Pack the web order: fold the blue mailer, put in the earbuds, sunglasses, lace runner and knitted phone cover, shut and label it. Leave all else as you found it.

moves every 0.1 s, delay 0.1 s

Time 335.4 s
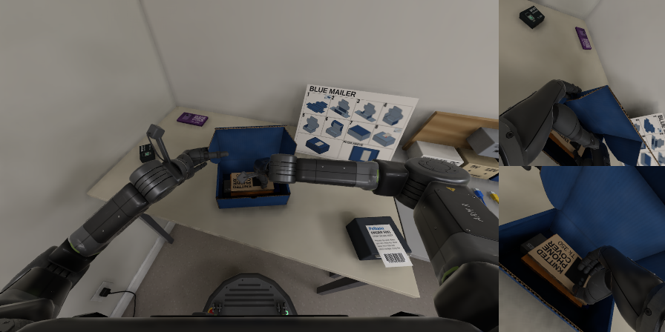C550 R506633341500600502474498597033t514524623i521572625m504572625r488573622l472575609e590576298 L468598344580527554560450437096t515512623i521395624m504393625r488393621l472395602e389608261 E500549

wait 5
Lr499502501
hold
hold
L504500506500504500500t500491502i500504501m500504500r500501500l500503502
L507501511500509500500t500485502i500509501m500510500l500507504
L509500512500509499500t500484501i500512500m501500500l501509505
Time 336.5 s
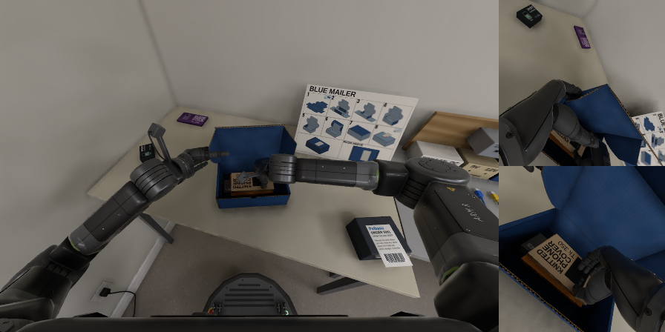C550 R506633341500600502474498597033t514524623i521572625m504572625r488573622l472575609e590576298 L469598346581527551558450435096t515508624i521398626m504395625r487393622l472397603e389608262 E500549

L510500508500506499500t500488500i500499499m500497500l501509504e500495509
L510499505t500490499i500494499l501510504e504498508
L509499503t500488500l500508502
L510499502t500485500l500511501
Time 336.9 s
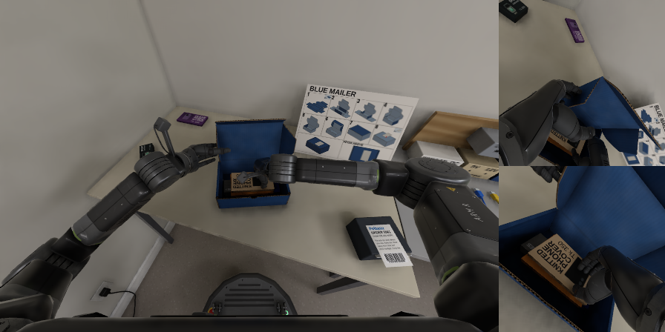C550 R506633341500600502474498597033t514524623i521572625m504572625r488573622l472575609e590576298 L472598348585527545553450431081t515491624i521397624m504394625r487394622l473409609e389606265 E500549

L509500502t500496500i500506501m500502500l499496498
L506500502t501493499i500511502m500506501r500501500l500490497
L504500501t501489498i500515502m500509501r500502501l500490498
Lt501484497i500515502m500508501r500503501
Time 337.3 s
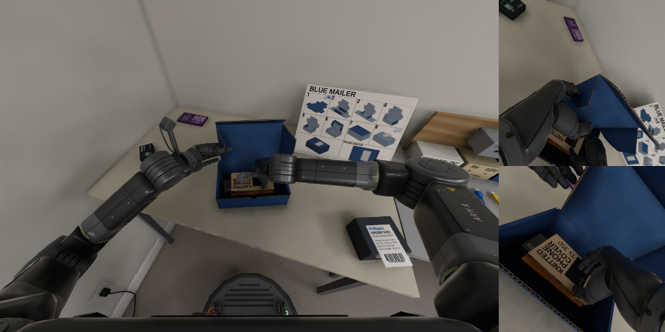C550 R506633341500600502474498597033t514524623i521572625m504572625r488573622l472575609e590576298 L474599349585527546553450432067t515480624i520400625m504397625r488395622l472407607e392607266 E500549

Lt501487498i500513501m500506500l500501501
Lt500491498i500511500m500505499r500501500l500503501
Lt500494499i500509500m500505500l500505502
Lt500495499i500508500m500506500l500505502
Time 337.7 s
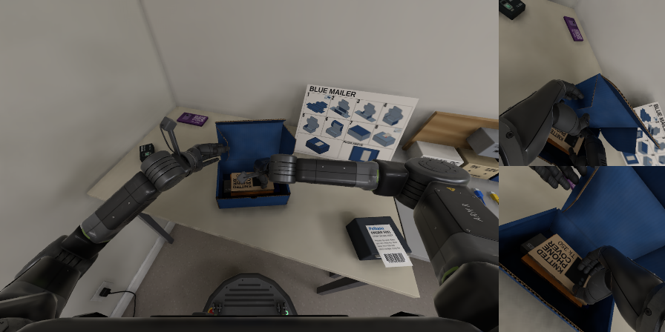C550 R506633341500600502474498597033t514524623i521572625m504572625r488573622l472575609e590576298 L475598349585527545553450432040t516465621i520414626m504406625r488397622l472407608e392607267 E500549

Lt500495499i501507499m500505500l500505501
Li501507499m500505499l500504500
Li500506499m500505499l500504500
Li500505500m500504500l500503500
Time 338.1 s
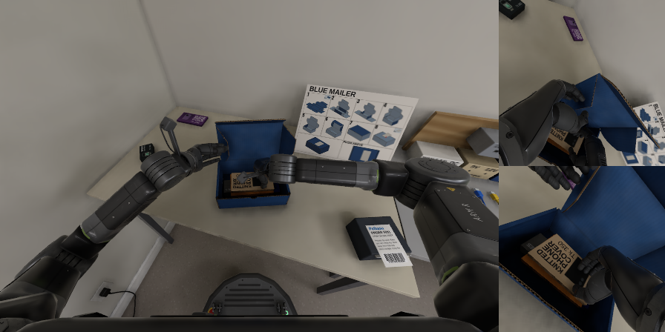C550 R506633341500600502474498597033t514524623i521572625m504572625r488573622l472575609e590576298 L475598349585527545552450431028t516459620i521421625m504412625r488397622l472414609e392607267 E500549

Li500504500m500503500l500503500
Li500504500m500502500l500503500
Lm500502500l500502500
Lm500502500l500502500
Li500502499
Lt500501500i500502499m500501500
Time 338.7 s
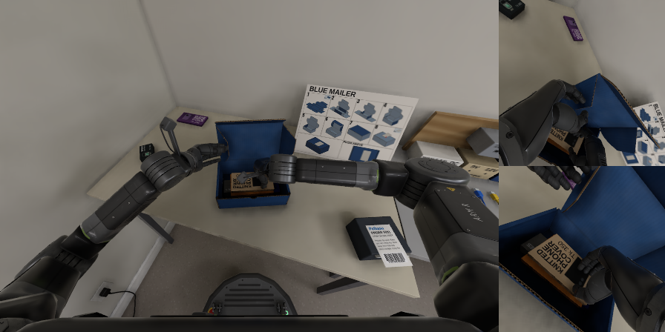C550 R506633341500600502474498597033t514524623i521572625m504572625r488573622l472575609e590576298 L475598349585527545552450431022t516459620i521426625m504417625r488397622l472419609e392607267 E500549

Li500502500m500501500l500501500
hold
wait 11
R505492497t501497501i500501500m500501501r500501500l500501500 L501498488t500501501l500499500
R509478497t501488503i500510502m500510502r500509502l500509500 L502496476t499514505i500491502m500493501r500499500l500494499
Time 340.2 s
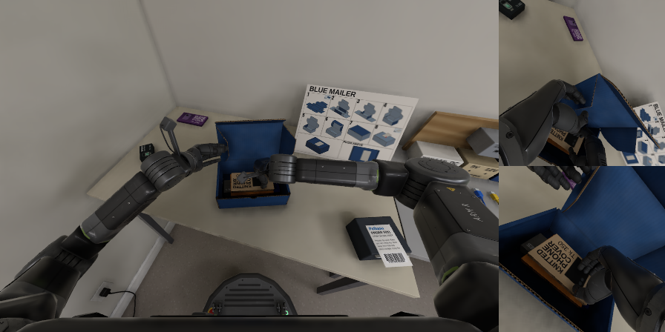C550 R506633341500600502474498597033t514524623i521572625m504572625r488573622l472575609e590576298 L475598349585527545552450431022t516460620i520427625m504418625r488397622l472420609e392607267 E500549

R512465498499502500500t500475502i500520502m500522502r500522502l500521497 L500495470498500500500t499534506i500476502m500483501r500497499l500482496
R515465496497504501500t500472499i500530498m500528500r500528500l500523495 L496494472497500500500t499547502i500472500m500478500r500497499l500479494e489495490
R525470492491513502500t500476497i500521498m500521499r500518499l501517494 L489495476494500500500t500537498i500479497m500483499l500486495e483489492
R536477488484523502500i500513497m500513498r500513498 L483496481491500500500t500522496i501484495r500499500l500494497
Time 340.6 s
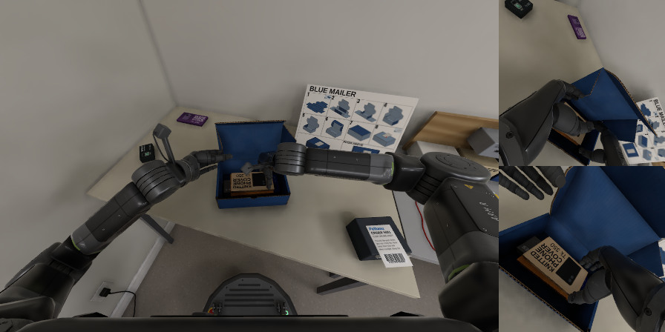C550 R510622339499600499477501597077t515501626i521593627m504593627r488594624l472594607e594571297 L474597339585528545553448433072t515491627i521405627m504403626r487394622l472403606e389607262 E500549

R541482487480529503500m500506499l500504498e518485491 L474496489488501499500t500508498r500499500l500497498
R541484489480531505500 L469495498485501499500i500498499l500498499
R538484495481531507500 L470493510482500499500i500503501
R535484501482531510500l500501500 L476491520480500499500
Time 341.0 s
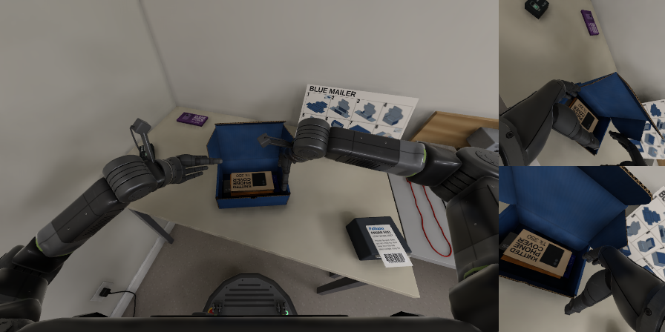C550 R525614334490597477512524596096t515488623i521606624m504606625r488606622l472603603e601565293 L465596334585534539552437442096t515512623i521391623m504394625r487393621l472396602e380599260 E500549

R532484507483531513500l500501499 L482489528479500498500
R529484510484530514500 L487488532480501498500
R527483512485530515500 L491488534480501499500
R524482513486530515500 L493488534481500499500
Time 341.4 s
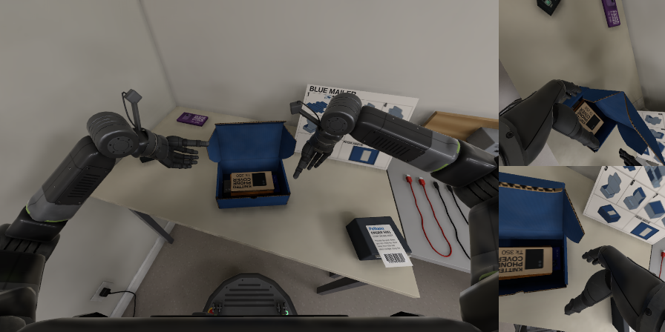C550 R537607336461585465544550574096t515488623i521606624m504606625r488607622l473602604e609564287 L456592344586541529550422462096t515512623i521394624m504394625r487393621l472396602e381591271 E500549

R520480519487530516500 L493488535481500499500
R513478526490529517500e502495499 L493489532482500499500
R502477534493527517500 L495493520489500499500
R494476540496524515500 L498497507496500500500
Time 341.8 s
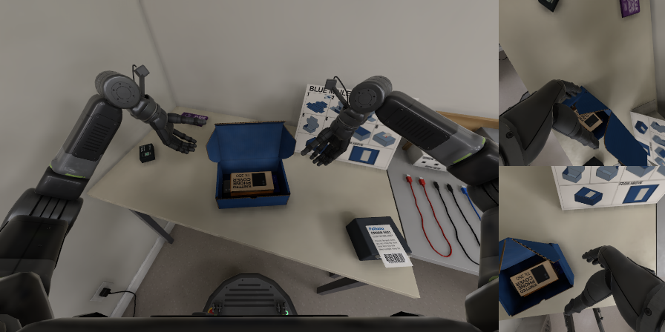C550 R543599344430567475554573542096t515488623i521606624m504606625r488607622l473601604e611563284 L453588357587546516548414485096t515512623i521394624m504394625r487393621l472396602e390584287 E500549

R489475542498522514500
R489476540499521514500
R493485525499514509500
R498494510
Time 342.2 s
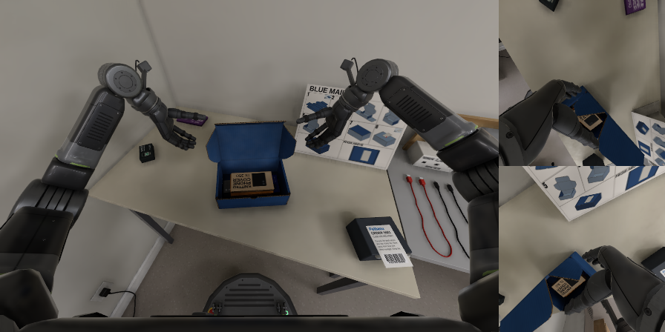C550 R540589362413549498548586521096t515488623i521606624m504606625r488607622l473601604e606562289 L453587359587547514548413488096t515512623i521394624m504394625r487393621l472396602e392582289 E500549

hold
R500499498501500500500
R500499498
hold
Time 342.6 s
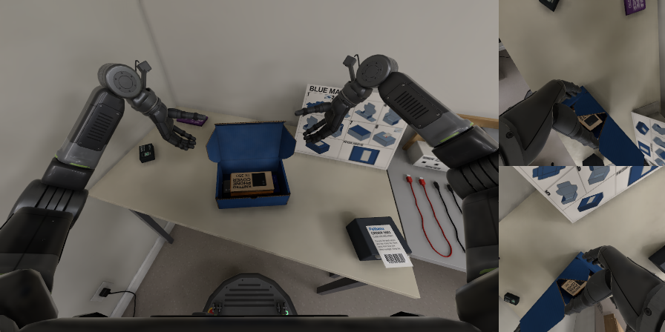C550 R539587365411546502546587518096t515488623i521606624m504606625r488607622l473601604e605562290 L453587359587547514548413488096t515512623i521394624m504394625r487393621l472396602e391582289 E500549

hold
hold
R499499499 L499499498
hold
L499498498
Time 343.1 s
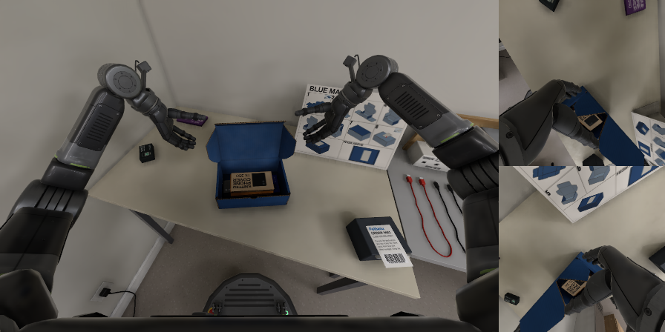C550 R539587365411546502546587518096t515488623i521606624m504606625r488607622l473601604e605562290 L452588359587547514548413488096t515512623i521394624m504394625r487393621l472396602e391582288 E500549

hold
hold
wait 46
R485501496497502500500 L514502498497497500500
R471504494494505500500 L529505498494495499500
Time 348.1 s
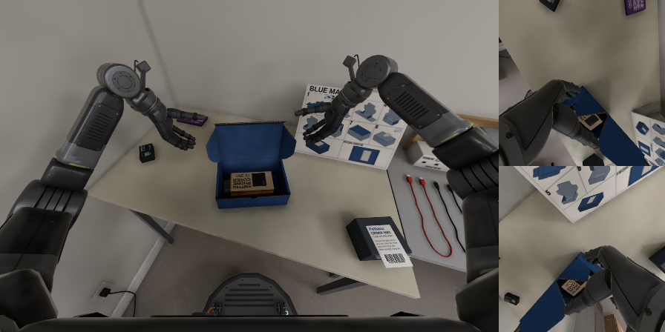C550 R539587365411546502546587518096t515488623i521606624m504606625r488607622l473601604e605562290 L452587359587547514548413488096t515512623i521394624m504394625r487393621l472396602e391582288 E500549

R466509493493506500500 L535508498493494499500
R472513493493506500500 L530512498494494499500
R477516492494506500500 L524515496495494499500
R481517491496506500500e496505502 L519517494496494499500
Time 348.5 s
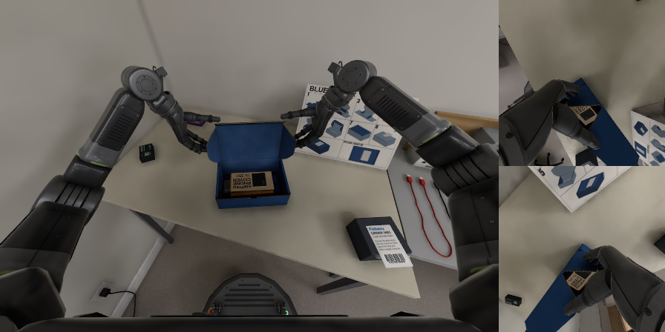C550 R527591363412547505547588507096t515488623i521606624m504606625r488607622l473601604e600564294 L464591358587547517548412499096t515512623i521394624m504394625r487393621l472396602e398585292 E500549

R486518489499506500500 L515518491498494500500
R490519487501506500500 L512520488500494500500
R495519485507504499500 L508519485507496502500
R498517482513502498500 L505518483513498503500
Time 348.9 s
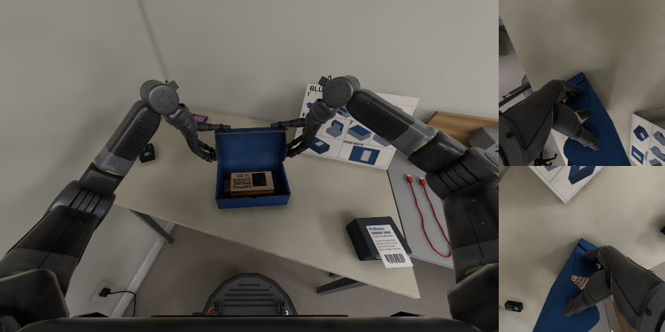C550 R521598359412547511547588500096t515487623i521606624m504607625r488607622l473601604e600567293 L471598356585547523547412506096t515513623i521394624m504393625r488393621l472396602e401590291 E500549

R499514481516500498500t500503501 L503515481516500504500t500497501m499500501
R499511482516499499500 L502511482516500504500e485510479
R499506489511499499500t500505502 L502506489510500503500t499495502
L501503496504500501500t499494502
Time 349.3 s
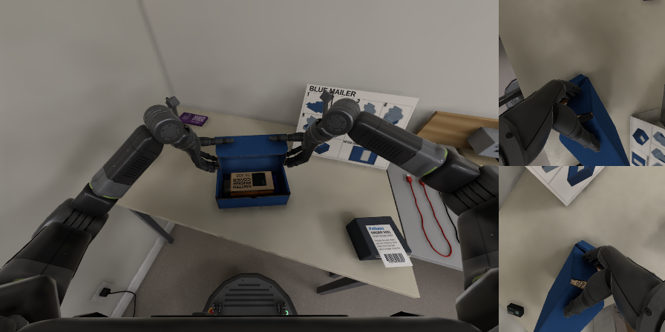C550 R521605353414545522549585517096t516485622i521606624m504607625r488607622l473601604e608571286 L472605350582546533551415489096t516516622i521394624m504393625r488393621l472396602e395596283 E500549

Rt499506502m499499500 Lt499494502m500502500
Lt499493502
Rt499506502m500498500 Lm500502500
Lt499493502
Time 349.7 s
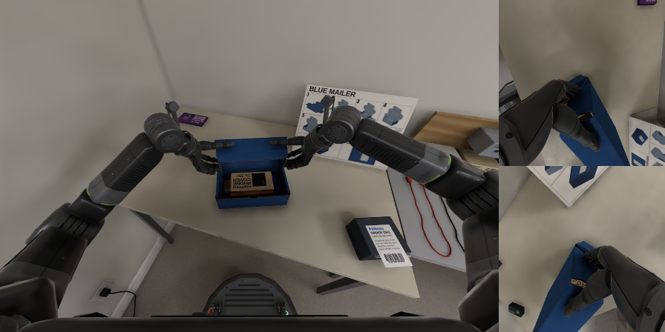C550 R521605352414545523549584521096t515486622i521606624m504607625r488607622l473601604e609571285 L472605349582545535552416486096t516515622i521394624m504393625r488393621l472396602e394597282 E500549

Rt499506502 Lt499493502
Lt499492502
Lt498492502
hold
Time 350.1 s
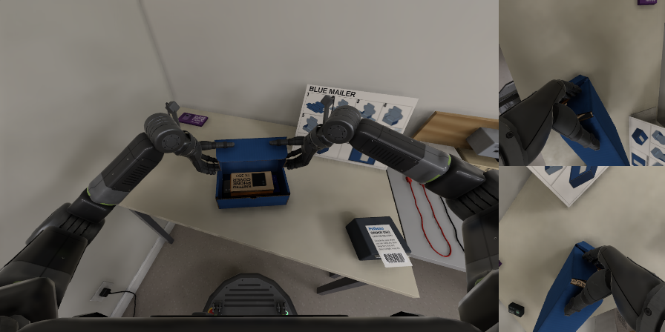C550 R521605352414545523549584521096t515487623i521606624m504607625r488607622l473601604e608571285 L473605349582545535552416486096t516514622i521394624m504393625r488393621l472396602e394597282 E500549

Rt499506502m500498501 Lm500502500
Lt499492502
hold
hold
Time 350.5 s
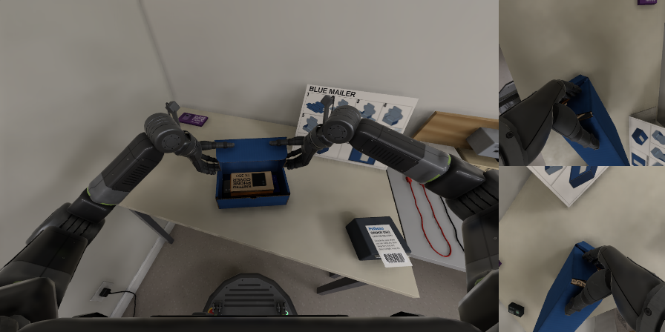C550 R521605352414545523549584521096t515488623i521606624m504607625r488607622l473601604e608571285 L473605349582545535552416486096t515513623i521394624m504393625r488393621l472396602e394597282 E500549

hold
Rt500505501
Lm500503501
Rm500497500
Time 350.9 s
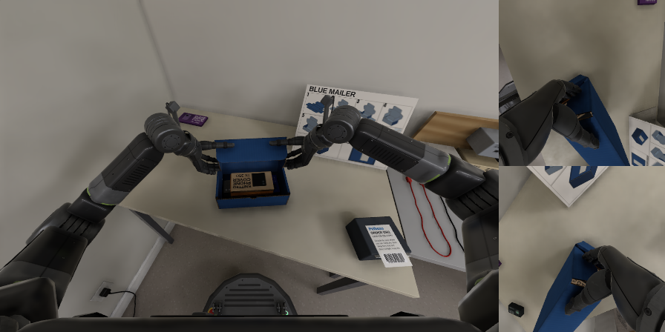C550 R521605352414545523549584521096t515488623i521606624m504607625r488607622l473601604e608571285 L473605349582545535552416486096t515512623i521394624m504393625r488393621l472396602e394597282 E500549

Lt499492502
hold
Rt500504502
Lt499493501
Rm501498501 Lt499494501
Rt501505501 Lt499495501
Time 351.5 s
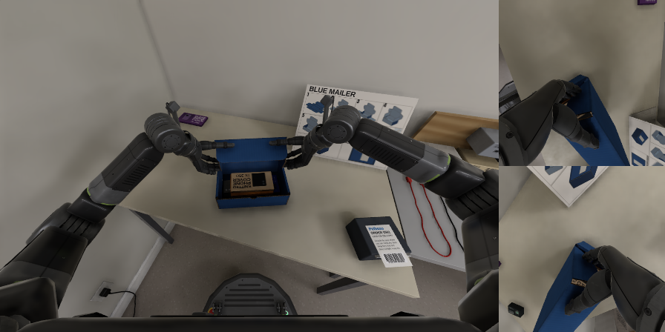C550 R521605352414545523550584521096t515488623i521606624m504606625r488607622l473601604e608571285 L473605349582545535552416486096t515512623i521394624m504394625r488393621l472396602e394597282 E500549

hold
Rm500499500 Lt499496500
hold
hold
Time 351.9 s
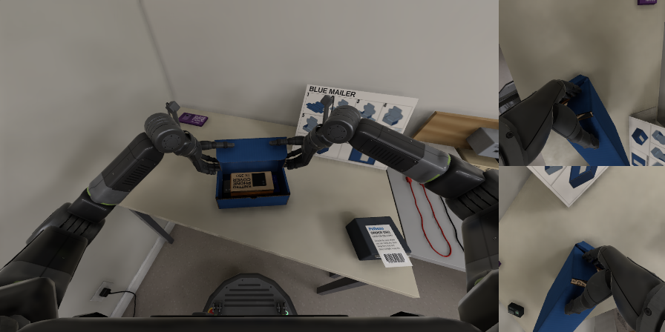C550 R521605352414545523550584521096t515488623i521606624m504606625r488607622l473601604e608571285 L473605349582545535552416486096t515512622i521394624m504394625r488393621l472396602e394597282 E500549

R501506489507501501500 L499506490507500501500t499496501
R501511479514501501500t500504501 L499511480515500501500
R502516472517501501500 L500516473517500501500
R501516475516501501500 L501516475515500501500m500501500
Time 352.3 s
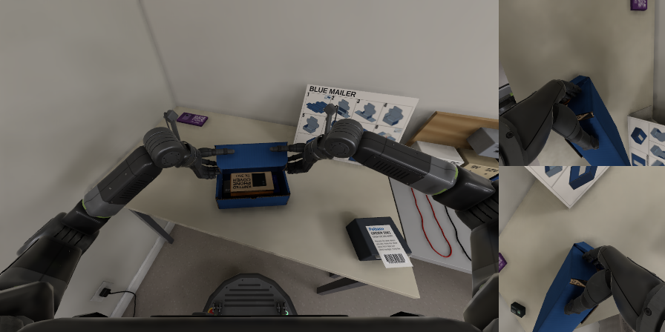C550 R521608347414541529549581531096t516488623i521606624m504606625r488607622l473601604e612573280 L473608344582541541553418476096t515512622i521394624m504395626r488393621l472396602e392599276 E500549

R500511484510500501500 L501511485510500501500
L500504495
Rt499503500 L499501500
Rm499499500 Lm500501500
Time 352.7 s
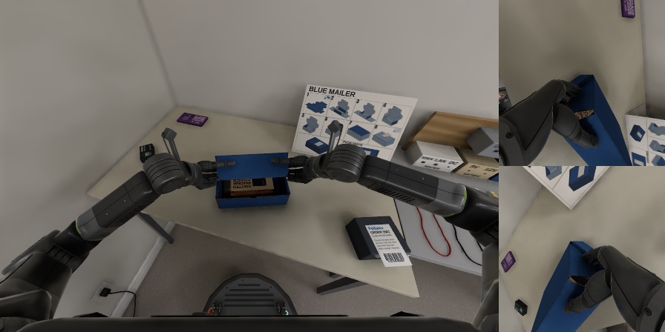C550 R522612342413537534549578540096t516489623i521606624m504606625r488607622l473602604e616576274 L473612339582536545553422466096t515511623i521394624m504395625r488393621l472396602e388603268 E500549

R500500500 Lm499500500
hold
Lt500497500m500499500
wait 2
Rm500500501 Lt501497501
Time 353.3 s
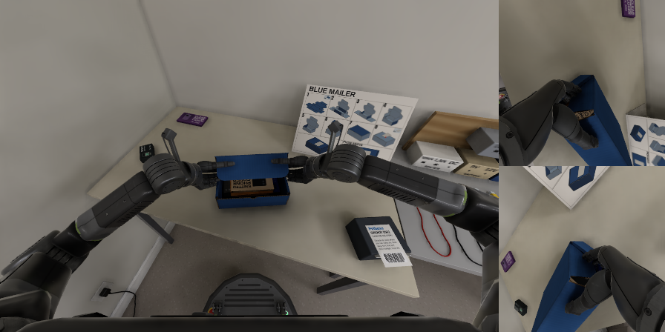C550 R522612342413537534549578540096t515490622i521606624m504606625r488607622l473602604e616576274 L473612339582537545553422467096t515510622i521394624m504394625r488393621l472396602e388603268 E500549

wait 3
Rm500499500
hold
Lt501497501
Rm500500499
R499500500
hold
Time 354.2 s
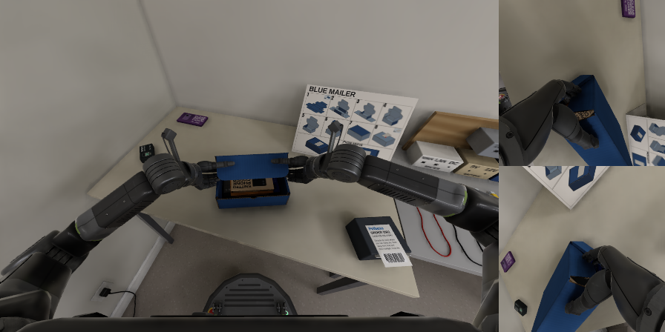C550 R522612342413537534549578540096t515490622i521606624m504606625r488607622l473602603e616576274 L473612339582537545553422467096t515511622i521394624m504394625r488393621l472396602e388603268 E500549

Rt500502501
hold
Lt501496501
Rm500499501
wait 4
Rm500499500
R499500500500500499500 L500500500500500501500
R501501496501500494500 L499501496500500507500
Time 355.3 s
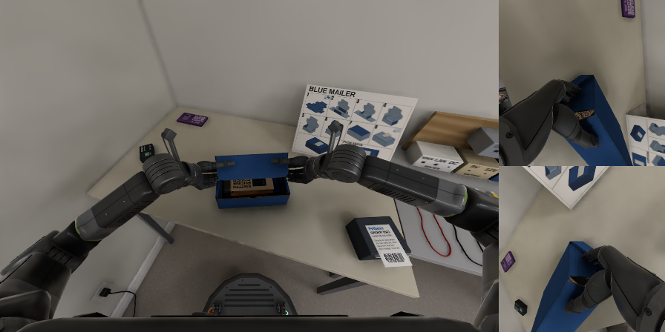C550 R522612342413537534549578540096t516490623i521606624m504607625r488607622l472603603e616576273 L473612339582537545553422466096t515511623i521394624m504393625r488393621l472396602e388603268 E500549

R502501492502500487500m500499500 L498502492500500513500
R503502489502500483500 L498503489500500516500
R504504489502500483500 L498504488499500517500e509496516
R504507488502500483500 L498507487499500518500t498497500e510496516
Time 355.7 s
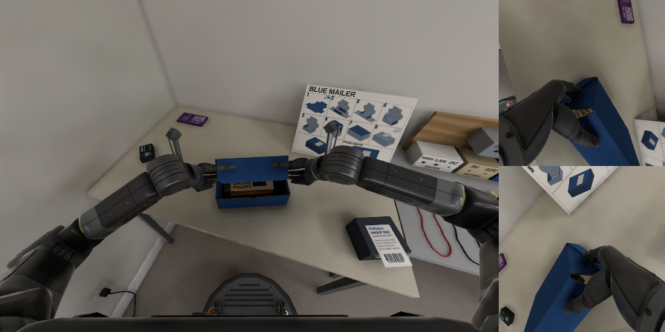C550 R523613339419548534559569541096t516490623i521606624m504606625r488607622l472603603e614576275 L472613336575548545564431466096t517510623i521394624m504394625r488393621l472396602e390602271 E500549

R504510487502500483500m500501500 L498510486500500517500e510499513
R503516487503500486500t499502500e493503508 L499516486501500515500t498497501e508503505
R502521486504499489500e495508502 L499521486502501512500e505506498
R501524488505498491500e496516496 L500524487503501509500e502507493
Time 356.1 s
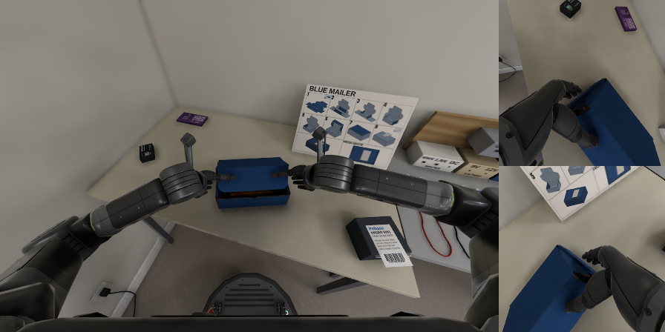C550 R525618334432564536573553543096t516491623i521606624m504606625r488607622l472603603e611577279 L471618331562564545578447466096t516509623i521394624m504394625r488393621l472396602e393602275 E500549

R501524489504498493500e496522492 L500525489504501507500
R500515494503499496500e497516493 L500516494503501504500t499498500
R500506498
hold
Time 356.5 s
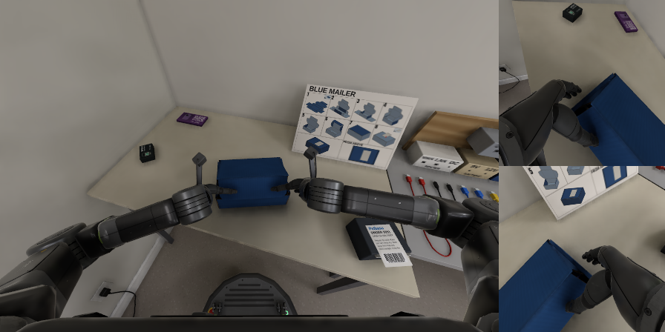C550 R526627330438568538576543548096t515492623i521606624m504606625r488607622l472603603e610583277 L470627327557568547582457463096t515509623i521394624m504394625r488393621l472396602e393604273 E500549

R500500500t501501500
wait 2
Lt501498501
R500500502 L499500502
hold
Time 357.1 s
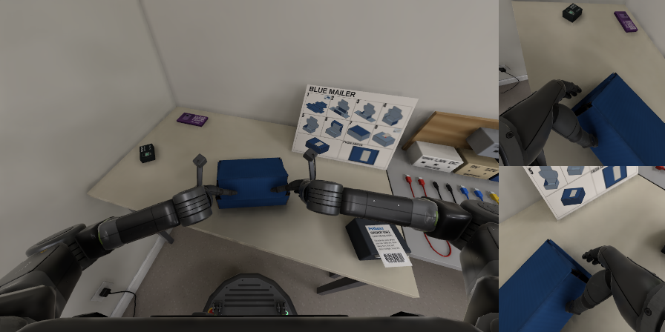C550 R526627330438568538577543548096t515491623i521606624m504606625r488607622l472603603e610584277 L470627327557568547582457463096t514509623i521394624m504394625r488393621l472396602e393604272 E500549

hold
Lt501499500
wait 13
Lt501499500
hold
hold
hold
hold
hold
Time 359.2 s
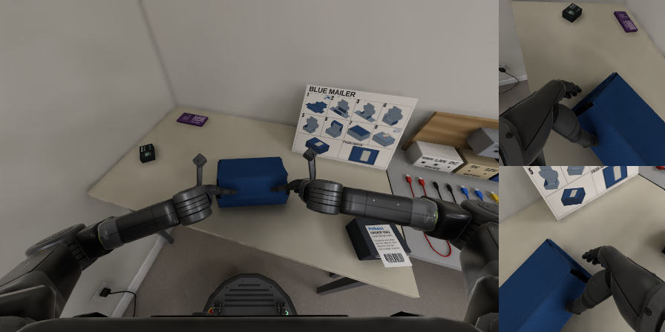C550 R526627331438568538577543548096t516491623i521606624m504606625r488607622l472603603e610584277 L470627327556568547582457463096t516509623i521394624m504394625r488393621l472396602e393604272 E500549

hold
Rt501501501
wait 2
Rt501501500
hold
R499497500 L500497500
R500489501499500501500 L500489500499499499500
R500480502498500502500 L501481500498498498500
R500476504498501502500 L501476502498498498500
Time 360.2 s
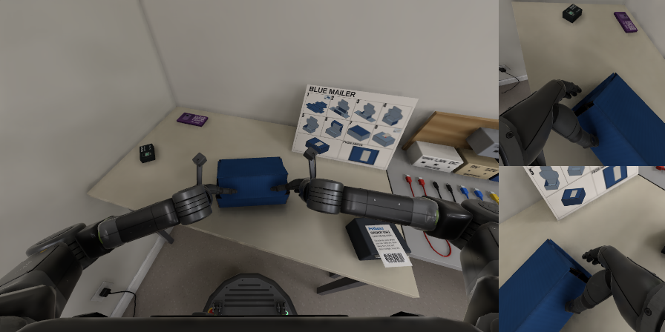C550 R526626331437568538576543548096t516492623i521606624m504606625r488607622l472603603e610583277 L470626327557568547582457463096t516509623i521394624m504394625r488393621l472396602e394604273 E500549

R499476505498501502500t500501500 L501476504498499498500
R499476507498501502500 L500477507498499498500t500499500
R499477508497501501500t499501500e499487509 L499477508497499498500e503491514
R498478510497500502500t499499500 L499478510498499498500e503490514
